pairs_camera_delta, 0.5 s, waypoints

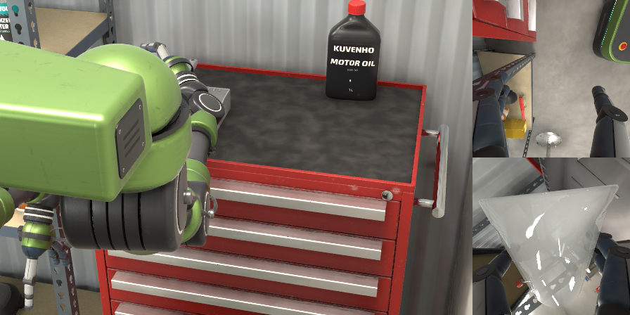R -205 -176 1669, -67 -12 73, -19 98 -1, 103, tips 0 -59 146, 12 61 147, -12 60 147. L -408 263 1669, 1 86 50, -25 49 -83, 126, tips 0 75 145, 12 -74 147, -12 -74 147. Camera 1762, -1 -86 -51

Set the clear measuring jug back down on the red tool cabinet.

R: position x=+20 y=-5 z=-12 rotation rx=+0.4 ry=+6.0 rz=-6.0 grip=-15 thumb thumb_x=+0 thumb_y=+34 thumb_z=-1 index index_x=+0 index_y=-28 index_z=+1 middle middle_x=+0 middle_y=-28 middle_z=+1 | L: position x=+0 y=+0 z=+0 rotation rx=+0.1 ry=+0.0 rz=+0.0
